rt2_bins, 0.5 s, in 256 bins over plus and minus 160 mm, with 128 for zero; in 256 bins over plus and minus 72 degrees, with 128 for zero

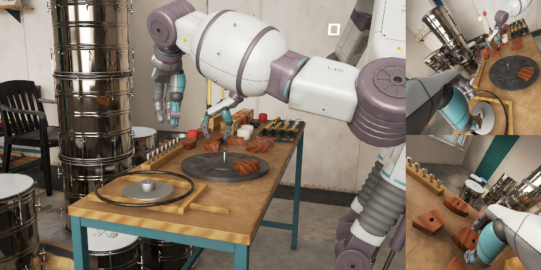R 605 -226 28, 0 0 -100, 99 12 0, 46, tips 22 24 153, 30 90 154, 6 91 154. L 520 401 215, 0 0 -100, -64 76 0, 50, tips 21 -23 153, 29 -93 154, 6 -93 154. Camera 103 1283 390, 34 -91 -22, -94 -35 1

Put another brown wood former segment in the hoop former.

0 126 138 167 128 128 140 187 128 128 128 128 128 128 128 128 128 128 128 128 128 128 128 148 128 128 128 128 128 128 128 128 128
